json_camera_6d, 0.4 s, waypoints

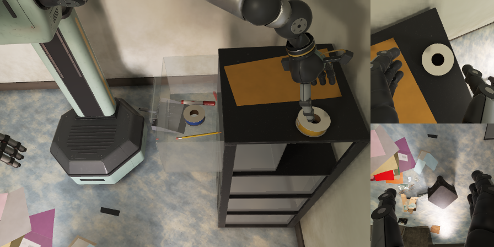R -512 86 747, 7 57 82, 100 -2 -7, 126, tips 0 -75 145, 23 74 147, 0 74 147, -23 74 147. L 337 -68 727, 49 63 60, -46 77 -44, 107, tips 0 64 145, 23 -62 147, 0 -61 147, -23 -61 147. Camera 1560, -8 -57 -82
{"right": {"position": [-0.512, 0.086, 0.747], "rotation": [0.021, -0.824, 0.566, 0.997, -0.025, -0.072], "gripper": 0.126, "thumb": [0.000, -0.075, 0.145], "index": [0.023, 0.074, 0.147], "middle": [0.000, 0.074, 0.147], "ring": [-0.023, 0.074, 0.147]}, "left": {"position": [0.337, -0.068, 0.727], "rotation": [0.739, 0.056, -0.671, -0.459, 0.772, -0.441], "gripper": 0.107, "thumb": [0.000, 0.064, 0.145], "index": [0.023, -0.062, 0.147], "middle": [0.000, -0.061, 0.147], "ring": [-0.023, -0.061, 0.147]}}

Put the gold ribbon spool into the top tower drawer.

{"right": {"position": [-0.512, 0.087, 0.747], "rotation": [0.021, -0.824, 0.567, 0.997, -0.025, -0.073], "gripper": 0.126, "thumb": [0.000, -0.075, 0.145], "index": [0.023, 0.074, 0.147], "middle": [0.000, 0.074, 0.147], "ring": [-0.023, 0.074, 0.147]}, "left": {"position": [0.351, -0.024, 0.766], "rotation": [0.751, 0.078, -0.656, -0.468, 0.764, -0.444], "gripper": 0.108, "thumb": [0.000, 0.064, 0.145], "index": [0.023, -0.062, 0.147], "middle": [0.000, -0.062, 0.147], "ring": [-0.023, -0.062, 0.147]}}
